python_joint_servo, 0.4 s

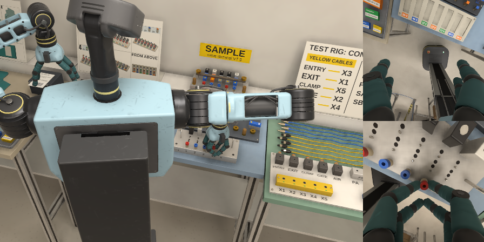R joints 53 98 -92 133 -115 59 -59, 270 -361 44, 0 1 -100, 18 -98 0, 9, tips 18 -11 131, 19 14 131, -19 6 129, -19 -7 129. L joints 104 60 -78 124 -70 106 -23, 362 203 341, 0 0 -100, 0 -100 0, 112, tips 19 66 131, 19 -66 131, -19 -66 131, -19 66 131. Torso joints 798. Base. Camera -620 -89 992, 75 -11 -66, -11 -99 4
right.servo_j([0.933, 1.719, -1.608, 2.324, -1.999, 1.030, -1.029])
right.gripper.move(0.009)
right.move_thumb(0.018, -0.011, 0.131)
right.move_index(0.019, 0.014, 0.131)
right.move_middle(-0.019, 0.006, 0.129)
right.move_ring(-0.019, -0.007, 0.129)
left.servo_j([1.815, 1.054, -1.355, 2.165, -1.221, 1.850, -0.397])
left.gripper.move(0.112)
left.move_thumb(0.019, 0.066, 0.131)
left.move_index(0.019, -0.066, 0.131)
left.move_middle(-0.019, -0.066, 0.131)
left.move_ring(-0.019, 0.066, 0.131)
torso.move(0.798)
base.move(0.000, 0.000, 0.000)

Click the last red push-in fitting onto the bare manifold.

right.servo_j([0.921, 1.704, -1.620, 2.310, -2.019, 1.012, -1.019])
right.gripper.move(0.000)
right.move_thumb(0.018, -0.003, 0.128)
right.move_index(0.019, 0.000, 0.126)
right.move_middle(-0.019, -0.003, 0.125)
right.move_ring(-0.019, 0.002, 0.125)
